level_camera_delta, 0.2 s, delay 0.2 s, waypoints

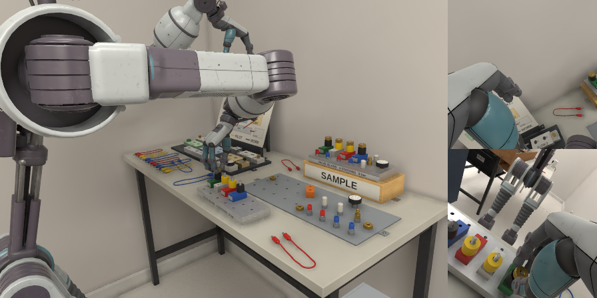R -51 424 1183, -4 100 -5, -77 -6 -63, 16, tips 21 39 153, 34 74 154, 9 76 154. L 51 46 1351, 1 100 0, -79 0 -62, 119, tips 22 14 152, 30 -130 154, 6 -130 154. Camera 1372, -2 29 96, 100 7 0

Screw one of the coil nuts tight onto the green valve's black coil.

R500499499502604500485t501508498i499496498m500497499 L500500499501500499500
